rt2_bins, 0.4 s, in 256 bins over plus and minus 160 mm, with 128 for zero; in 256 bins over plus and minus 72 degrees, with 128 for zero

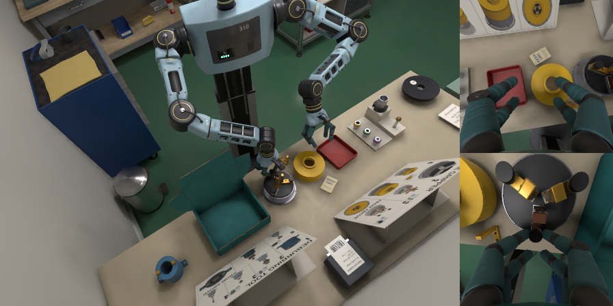R 450 -5 100, 0 1 -100, 39 -92 -1, 17, tips 19 -17 132, 19 16 132, -19 14 131, -19 -14 131. L 435 224 171, 49 5 -87, 12 -99 1, 56, tips 19 36 131, 19 -36 131, -19 -36 131, -19 36 131. Base. Camera 997 -176 1138, -55 3 -84, 27 95 -15

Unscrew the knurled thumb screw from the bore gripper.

0 137 121 129 128 127 207 251 127 130 127 128 127 128 128 128 128 128 128 128 128 128 128 128 128 128 127 128 128 128 128 128 128 128 128 128 128 128 128 128 128 128
